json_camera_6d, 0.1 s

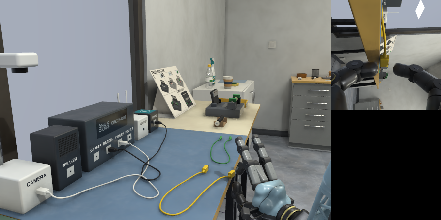R 210 198 841, -46 -31 83, 11 -95 -30, 24, tips 0 -25 158, 30 125 157, 0 22 160, -30 124 157. Camera 382, -1 -98 -21
{"arm": {"position": [0.210, 0.198, 0.841], "rotation": [-0.883, 0.047, -0.468, 0.107, -0.949, -0.298], "gripper": 0.024, "thumb": [0.000, -0.025, 0.158], "index": [0.030, 0.125, 0.157], "middle": [0.000, 0.022, 0.160], "ring": [-0.030, 0.124, 0.157]}}

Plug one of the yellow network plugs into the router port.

{"arm": {"position": [0.207, 0.198, 0.843], "rotation": [-0.882, 0.048, -0.468, 0.106, -0.949, -0.297], "gripper": 0.019, "thumb": [0.000, -0.023, 0.157], "index": [0.030, 0.124, 0.158], "middle": [0.000, 0.019, 0.159], "ring": [-0.030, 0.123, 0.158]}}
